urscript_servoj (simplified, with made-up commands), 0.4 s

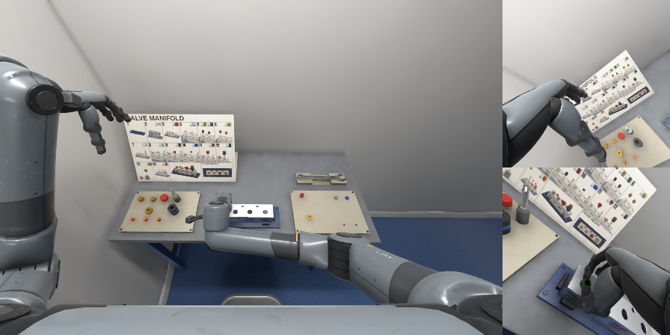R joints 31 8 -78 82 -6 -76 88, 454 117 55, -1 0 -100, 100 0 -1, 4, tips 17 31 107, 25 58 109, 6 45 64, -14 43 56. L joints 16 43 15 132 46 -109 22, 491 356 437, 0 0 -100, -100 0 0, 96, tips 17 13 122, 29 -106 123, 6 -107 125, -18 -107 121. Torso joints 867. Base. Head 0 52. Camera 126 0 752, 62 0 -78, 0 -100 0
right: servoj([0.5366, 0.1393, -1.3645, 1.4262, -0.1065, -1.3247, 1.5390])
right: rq_move(245)
right: set_thumb([0.017, 0.031, 0.107])
right: set_index([0.025, 0.058, 0.109])
right: set_middle([0.006, 0.045, 0.064])
right: set_ring([-0.014, 0.043, 0.056])
left: servoj([0.2734, 0.7441, 0.2694, 2.3021, 0.7967, -1.9008, 0.3863])
left: rq_move(0)
left: set_thumb([0.017, 0.013, 0.122])
left: set_index([0.029, -0.106, 0.123])
left: set_middle([0.006, -0.107, 0.125])
left: set_ring([-0.018, -0.107, 0.121])
set_torso([0.867])
set_base([0.000, 0.000, 0.0000])
set_head([0.0002, 0.9000])

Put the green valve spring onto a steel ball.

right: rq_move(240)
right: set_thumb([0.016, 0.030, 0.107])
right: set_index([0.025, 0.060, 0.109])
right: set_middle([0.006, 0.045, 0.063])
right: set_ring([-0.014, 0.042, 0.057])
set_base([0.000, 0.000, 0.0003])
set_head([0.0018, 0.8995])
